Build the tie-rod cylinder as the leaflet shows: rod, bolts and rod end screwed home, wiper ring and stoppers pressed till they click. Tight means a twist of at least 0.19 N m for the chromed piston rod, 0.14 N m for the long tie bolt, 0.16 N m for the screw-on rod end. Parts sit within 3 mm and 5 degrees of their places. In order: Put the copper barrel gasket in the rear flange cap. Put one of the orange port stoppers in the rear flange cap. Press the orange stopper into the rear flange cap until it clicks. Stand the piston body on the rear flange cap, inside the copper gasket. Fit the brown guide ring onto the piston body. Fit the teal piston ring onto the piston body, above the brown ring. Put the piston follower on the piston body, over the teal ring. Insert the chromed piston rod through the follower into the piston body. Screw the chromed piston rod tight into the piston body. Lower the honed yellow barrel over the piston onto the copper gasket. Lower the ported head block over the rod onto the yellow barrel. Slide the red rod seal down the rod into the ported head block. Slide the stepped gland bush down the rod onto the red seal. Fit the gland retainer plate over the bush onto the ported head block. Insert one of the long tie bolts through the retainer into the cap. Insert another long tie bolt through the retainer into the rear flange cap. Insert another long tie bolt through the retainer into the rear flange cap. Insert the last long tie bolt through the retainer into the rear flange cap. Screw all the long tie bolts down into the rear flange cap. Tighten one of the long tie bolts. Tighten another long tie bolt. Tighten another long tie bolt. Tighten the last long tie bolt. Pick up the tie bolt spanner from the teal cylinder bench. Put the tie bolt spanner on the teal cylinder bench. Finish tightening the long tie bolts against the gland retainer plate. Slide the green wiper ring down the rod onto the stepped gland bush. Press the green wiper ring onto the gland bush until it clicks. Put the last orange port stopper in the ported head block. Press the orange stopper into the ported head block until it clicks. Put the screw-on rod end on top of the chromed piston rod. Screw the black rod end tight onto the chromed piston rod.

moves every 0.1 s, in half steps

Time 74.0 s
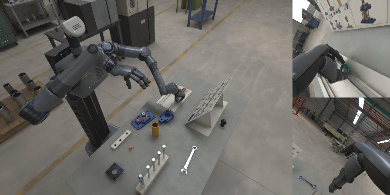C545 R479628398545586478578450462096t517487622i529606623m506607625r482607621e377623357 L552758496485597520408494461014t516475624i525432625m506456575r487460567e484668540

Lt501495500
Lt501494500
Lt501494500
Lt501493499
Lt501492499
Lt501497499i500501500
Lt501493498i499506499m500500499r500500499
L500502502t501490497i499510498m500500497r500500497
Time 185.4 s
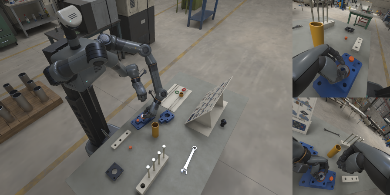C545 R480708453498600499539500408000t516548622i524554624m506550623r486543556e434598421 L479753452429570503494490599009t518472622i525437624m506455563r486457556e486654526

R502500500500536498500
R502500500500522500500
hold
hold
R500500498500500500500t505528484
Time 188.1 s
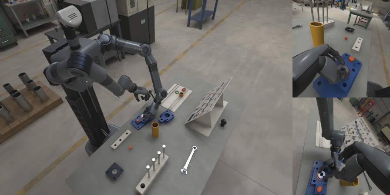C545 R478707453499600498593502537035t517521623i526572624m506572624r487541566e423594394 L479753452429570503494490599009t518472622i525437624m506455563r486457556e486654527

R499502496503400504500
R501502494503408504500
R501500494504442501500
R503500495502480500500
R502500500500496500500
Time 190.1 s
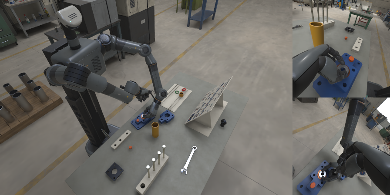C545 R478707452498600499561502580004t517537624i525559624m506554625r487541566e420601384 L479753452429570503494490599009t518472622i525437624m506455563r486457556e486654526

Rt500504500i500496500m500496500
Rt500504500i500496500
Rt500504500i500496500
Ri500496500
Rt500503499i500499500m500498499
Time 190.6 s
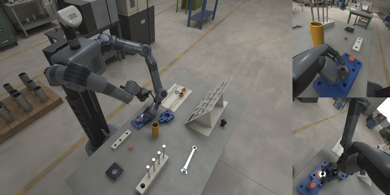C545 R478707452498600499561502580000t517541624i524554625m506551625r487541566e420601384 L479753452429570503494490599009t518472622i525437624m506455563r486457556e486654526

Rt501514495i500494498m500493497r500500499
R502502500500502500500t503526488i499488494m500488493r500500497
R502502500500516500500t505533482i499483492m500484490
R500500502500532500500r500500497
R500498502500540500500m500486491r500500497
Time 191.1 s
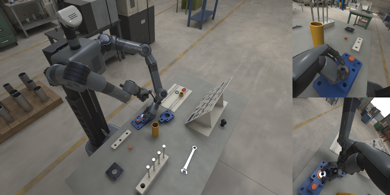C545 R478708452498600499573502569000t517546622i524553624m506548623r487541563e420599385 L479753452429570503494490599009t518472622i525437624m506455563r486457556e486654526

R500500502500540500500
R502502502500540498500r500500497e507482523
R502500500498540498500r500500497
R502500500498540500500
R502500502498540500500r500501498
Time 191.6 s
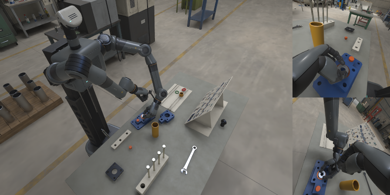C545 R478708452498600499593502536000t517546622i524554624m506548623r487541559e422594391 L479753452429570503494490599009t518472622i525437624m506455563r486457556e486654527

R502500502498538498500r500501498
R502500502500538498500
R502500502500540498500r500501499
R500500500498540500500
R502500500498540500500
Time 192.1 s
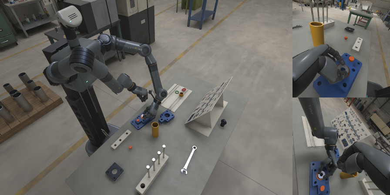C545 R479708452498600500600502500000t517546622i524554624m506548623r486542557e424592400 L479753452429570503494490599009t518472622i525437624m506455563r486457556e486654527

R502500502498538500500e512492540
R502500502498538498500
R502500502498540498500
R502500500498540500500e512498539
R502500500500540500500
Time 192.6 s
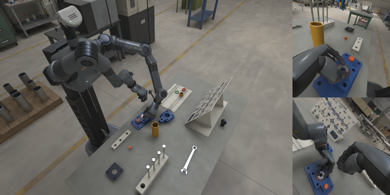C545 R479707452498600499593502463000t517546622i524554624m506548623r486543557e427591409 L479753452429570503494490599009t518472622i525437624m506455563r486457556e486654527

R502500502500538500500
R502502500498538500500e510502533
R502502500498540498500
R504500501498540498500
R504500501498538500500
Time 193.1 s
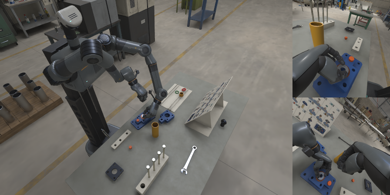C545 R479708453498600499573501431000t517546622i524554624m506548623r486543557e430592417 L479753452429570502494490599009t518472622i525437624m506455563r486457556e486654526

R502500500498538500500
R502500500500540500500
R502500500500540500500e510514520
R502502500498540500500
R502500500498538498500
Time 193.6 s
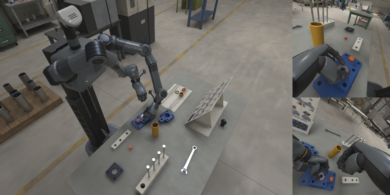C545 R479708453498600499542500409000t517546622i524554624m506548623r486543557e433597421 L479753452429570503494490599009t518472622i525437624m506455563r486457556e486654526

R502500500498528500500
R502500500500518500500
R502500500500512500500
R502500498500512500500
R502502500500512500500
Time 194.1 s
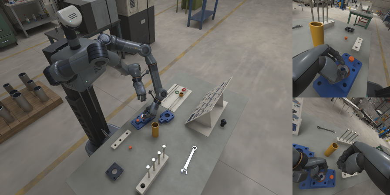C545 R480707452498600500527500404000t517546622i524554624m506548623r486543557e434599423 L479753452429570503494490599009t518472622i525437624m506455563r486457556e486654526

R502502500498512500500
hold
R500500500500502500500
hold
hold
Rm500487492
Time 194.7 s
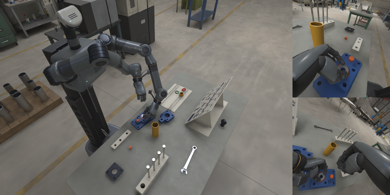C545 R480708452498600499522499402000t517546622i524554624m506548623r486543557e435600424 L479753452429570503494490599009t518472622i525437624m506455563r486457556e486654526

Rt503517491i499492496m500496496r500499502
Rt501493500i501508500m500512501r500498506
Rt500476502i502517500m500519501r500499506
Rt500475502m500516501r500499506
Ri501512501m500515501r500499505
hold
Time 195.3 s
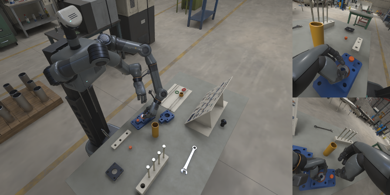C545 R480708452498600499522499402025t517526624i526569624m506566624r487541564e435600424 L479753452429570503494490599009t518472622i525437624m506455563r486457556e486654526

Rr500500502
Ri500501500
hold
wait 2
R502500500500494500500
R500500500502458500500
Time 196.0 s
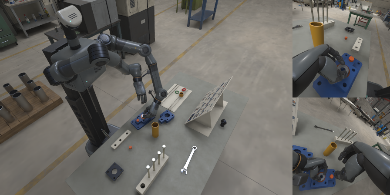C545 R480708452498600499523499403035t517521623i526573625m506573625r487540567e435600423 L479753452429570503494490599009t518472622i525437624m506455563r486457556e486654526

R500500500502420502500e479462478
R498500498502404502500
R496500499502400502500
R496500499502400502500e472472442
R496502499502400502500
